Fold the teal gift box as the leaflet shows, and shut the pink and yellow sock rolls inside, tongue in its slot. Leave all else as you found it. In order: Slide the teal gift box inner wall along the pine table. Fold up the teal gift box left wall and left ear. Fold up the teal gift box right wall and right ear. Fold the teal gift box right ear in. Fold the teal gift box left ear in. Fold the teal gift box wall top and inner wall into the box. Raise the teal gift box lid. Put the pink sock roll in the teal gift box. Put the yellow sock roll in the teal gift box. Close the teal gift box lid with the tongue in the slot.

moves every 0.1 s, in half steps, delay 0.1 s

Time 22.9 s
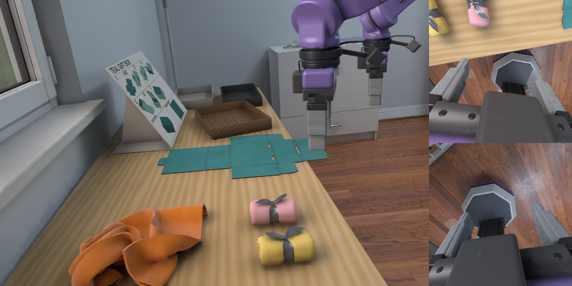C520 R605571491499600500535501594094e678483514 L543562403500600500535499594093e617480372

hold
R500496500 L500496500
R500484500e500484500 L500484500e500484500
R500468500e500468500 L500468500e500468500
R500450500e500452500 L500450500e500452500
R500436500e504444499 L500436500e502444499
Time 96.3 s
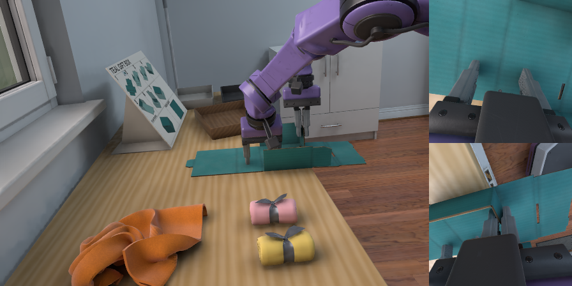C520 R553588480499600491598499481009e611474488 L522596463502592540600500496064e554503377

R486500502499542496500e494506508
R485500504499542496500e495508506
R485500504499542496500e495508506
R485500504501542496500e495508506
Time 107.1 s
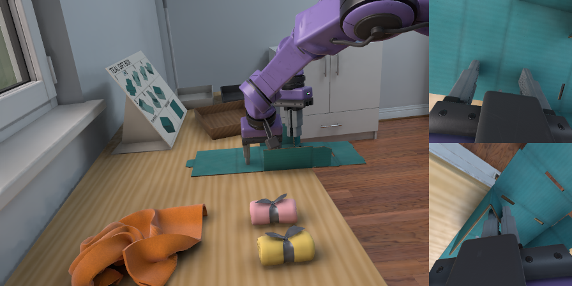C520 R548588481500600491573494432009e609477488 L522596463502592540600500496064e554503377

R511500495501458504500
R511500495501458504500
R510500497501458504500
R508500498499458504500
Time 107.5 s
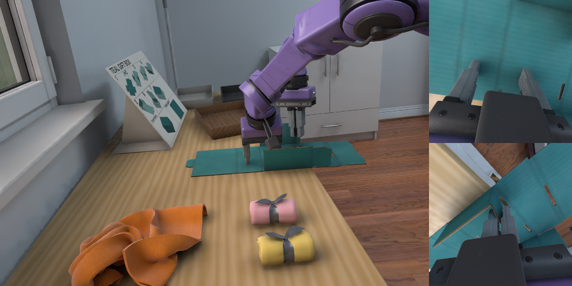C520 R550588480499600491589496454009e610476490 L522596463502592540600500496064e554503377

R508500498499462504500
R506500498499466504500e504498522
R504500501501472502500
R502500501501478502500
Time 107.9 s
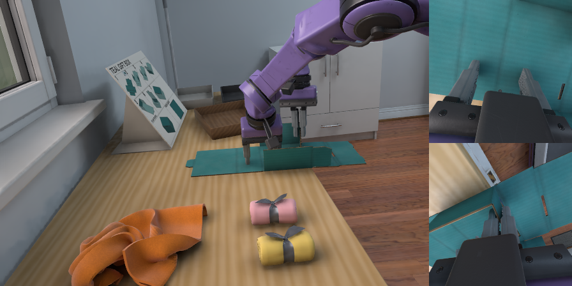C520 R551588480499600491596498471008e610475492 L522596463502592540600500496064e554503377

hold
hold
hold
hold
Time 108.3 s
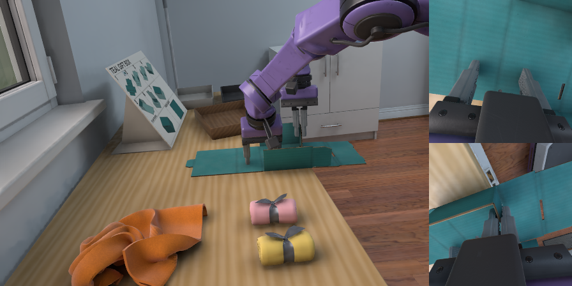C520 R552588480499600491598499478008e611475494 L522596463502592540600500496064e554503377

R500500500500500500522
hold
hold
hold
R498502501500492500500
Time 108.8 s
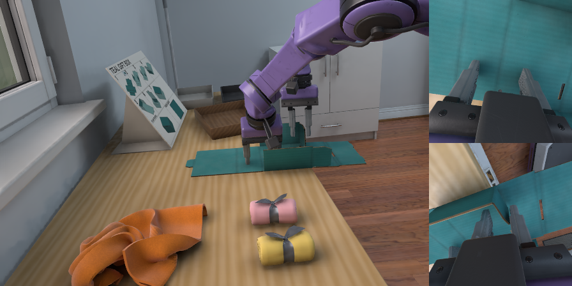C520 R552588480499600491598499479030e611475494 L522596463502592540600500496064e554503377

R502502499501478502500
R504504499501466502500
R508502500499458504500
R506502500499462504500
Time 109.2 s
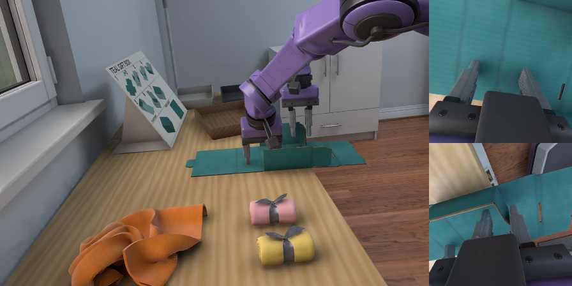C520 R553588480499600491600500490030e611475495 L522596463502592540600500496064e554503377

hold
R502500499500488500500
R500500500
hold
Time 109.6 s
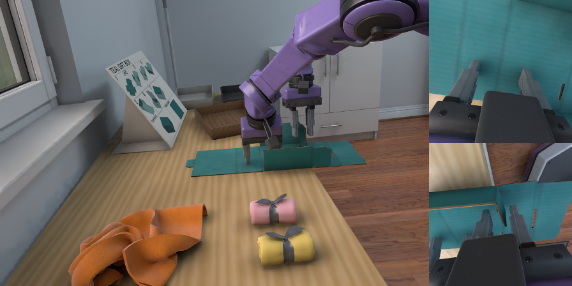C520 R554588480499600491600502504030e611475497 L522596463502592540600500496064e554503377

hold
R500494500 L499506498
R500484500 L499500498
R500470500 L499488498
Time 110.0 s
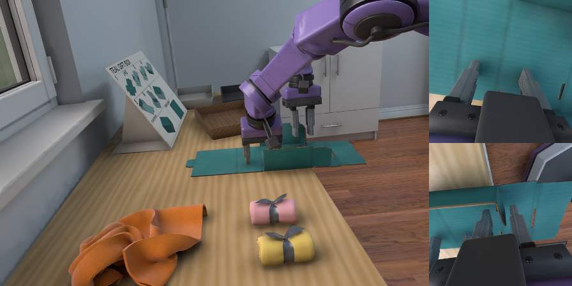C520 R554587480499600491600501504030e612474497 L522596463502592539600500496064e555503377

R500460500 L499474498
R500454500500496500500 L500456500
R498454501501490502535 L501444502500500500470
R496458501499482502500 L498440501
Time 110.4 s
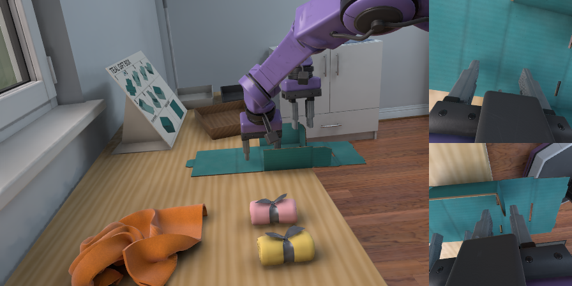C520 R553580480499600491600502506035e615471497 L522591463502592539600500496063e555500376

R492466500499476504500 L498442499
R490476501499466504500 L499446498499500498500
R488486501500460506500 L501448498499498498500e506478486
R488494501500454506500e499512532 L505454496499494496500
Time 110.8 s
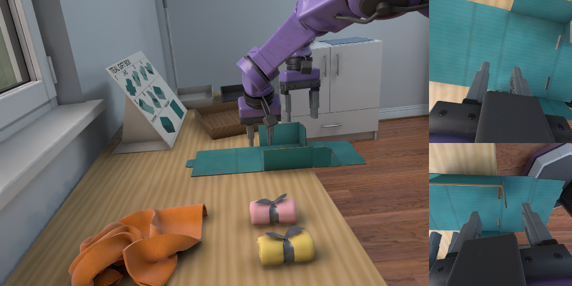C520 R552576480498599490597504522065e616470500 L522582463502592539600499496034e557495374

R486498502498454507500e495516535 L507458494499488496500
R486500502498452507500 L510470493498484494500
R484498501498452507500 L514478490498480492500
R485498500500452506500 L517490487499476490500
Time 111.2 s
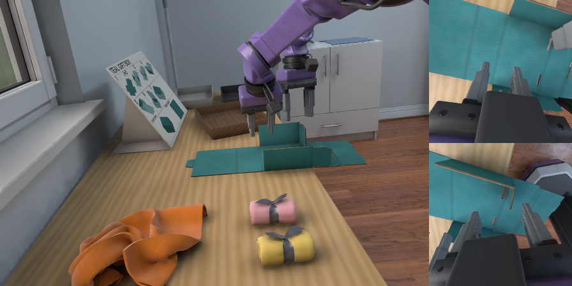C520 R550576481497599488588508547065e616472505 L523576462502592539600497504034e558491372

R485498500498452507500 L517494487499472488500
R487498499498452507500 L518500484499470488500
R487498499498450507500 L519502486497468488500
R487498499498452507500 L519502486497468488500
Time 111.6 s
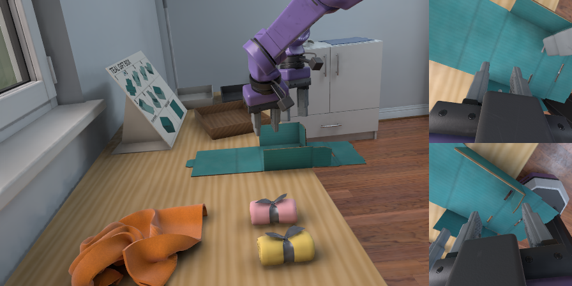C520 R548575481497599487574511566065e615474507 L525575460501592538598491518034e559488371

R487498499500452506500 L521502486497468488500
R485498500500452506500 L519500486499468488500
R485498500498452507500 L519500486499468488500
R485498500498450509500 L517498487499468488500
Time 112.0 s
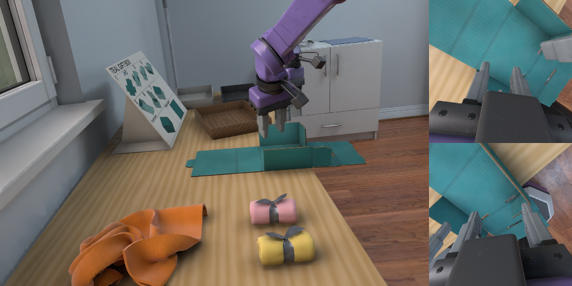C520 R546575481497599485553514584065e614477510 L529576458500593537592485535034e561484371

R486500502498452509500e495524526 L519498486497468488500
R488500501498452509500 L519498486497470488500
R486498502498452507500 L520500484497470488500e512482497
R486500502498452507500 L520500484499470488500
